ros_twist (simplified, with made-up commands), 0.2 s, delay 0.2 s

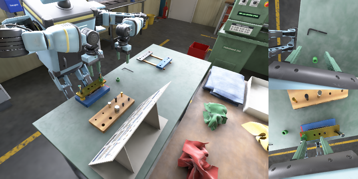R 388 -81 172, 0 -1 -100, 8 -100 1, 46. L 354 200 118, 0 0 -100, 100 4 0, 74. Base. Camera 975 -494 660, -44 60 -67, 78 62 4

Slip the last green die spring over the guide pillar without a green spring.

right_twist: {linear: {x: 0.006, y: 0.231, z: -0.008}, angular: {x: 0.00, y: 0.00, z: 0.00}}
right_gripper: {position: 0.046}
left_twist: {linear: {x: -0.015, y: 0.233, z: -0.017}, angular: {x: 0.00, y: 0.00, z: 0.00}}
left_gripper: {position: 0.074}
cmd_vel: {linear: {x: 0.000, y: 0.000}, angular: {z: 0.00}}
